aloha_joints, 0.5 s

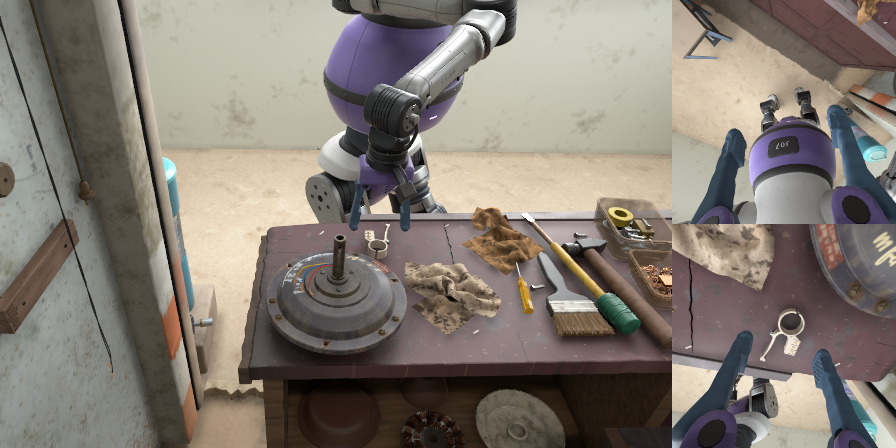R joints 94 -2 106 92 87 74 137, 403 -579 912, 0 0 -100, -72 -69 0, 75. L joints 118 1 -78 82 -63 105 -93, 372 -59 1232, 0 0 -100, 0 -100 0, 100. Torso joints 253. Camera 829 -1208 1467, -51 61 -60, 74 67 4
[2.065, 0.018, -1.363, 1.423, -1.097, 1.831, -1.620, 1.00, 1.637, -0.027, 1.844, 1.606, 1.513, 1.294, 2.384, 0.75, 0.253]

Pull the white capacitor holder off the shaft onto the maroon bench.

[2.063, 0.018, -1.364, 1.425, -1.098, 1.829, -1.620, 1.00, 1.762, -0.071, 1.751, 1.683, 1.394, 1.391, 2.368, 0.91, 0.254]
